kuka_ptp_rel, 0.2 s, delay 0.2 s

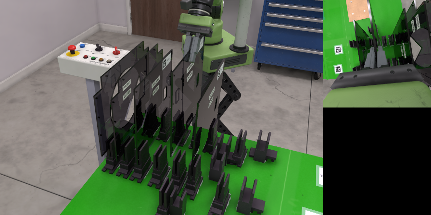R joints -62 46 -20 46 -17 54 -155, 387 519 412, 39 39 -83, 71 -71 0, 9. Torso joints 299. Camera 790 1294 832, -31 -76 -57, -93 38 0

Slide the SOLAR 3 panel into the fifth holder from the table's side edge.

PTP_REL {A1 -0.07, A2 0.22, A3 0.06, A4 -0.29, A5 0.11, A6 0.10, A7 0.07}
GRIP(0.0)
